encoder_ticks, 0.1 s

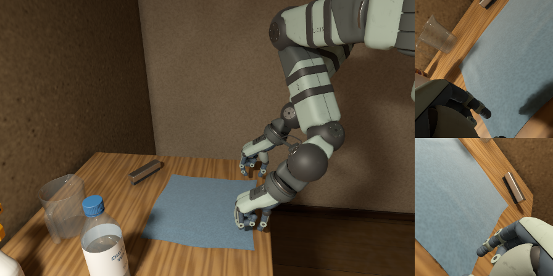R joints 87 -13 43 81 20 25 -42, 434 138 43, 0 0 -100, 71 70 0, 16, tips 13 19 104, 12 59 105, 5 37 62, -9 34 55. L joints 86 -16 1 130 56 49 102, 290 287 42, -1 0 -100, -71 -70 1, 16, tips 13 -19 105, 13 -60 106, 5 -36 62, -9 -33 56. Torso joints 798. Camera -45 641 504, 72 -52 -45, -60 -80 -2
3036,1899,2539,2970,2271,2336,1565,16,13,19,104,12,59,105,5,37,62,-9,34,55,3023,1865,2054,3524,2688,2604,3212,16,13,-19,105,13,-60,106,5,-36,62,-9,-33,56,798

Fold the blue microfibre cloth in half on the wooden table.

3029,1897,2534,2960,2267,2334,1561,16,13,19,104,13,60,105,5,37,63,-9,34,55,3020,1884,2062,3512,2691,2607,3193,16,13,-19,105,12,-59,106,5,-36,62,-9,-33,56,796
